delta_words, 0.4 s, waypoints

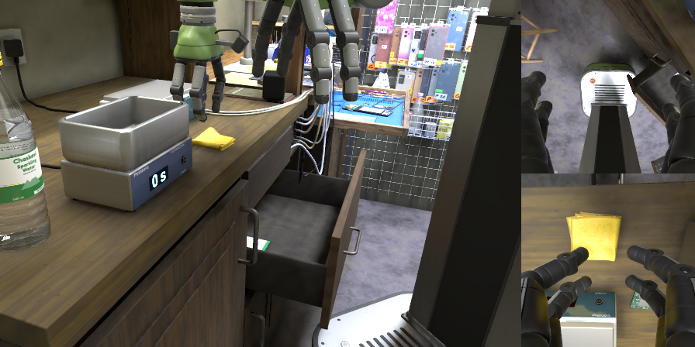R -103 199 750, 1 100 3, -32 3 -95, 40, tips 18 -28 147, 18 28 147, -18 28 146, -18 -28 146. L 50 87 494, 0 100 0, -44 0 90, 126, tips 18 74 147, 18 -74 147, -18 -74 147, -18 74 147. Camera 1022, 2 40 92, 100 -5 0

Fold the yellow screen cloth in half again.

R left 5 up 4 away 14 tipnear 2 open 1t500500500i500500500m500500500r500500500 L right 0 tipaway 0
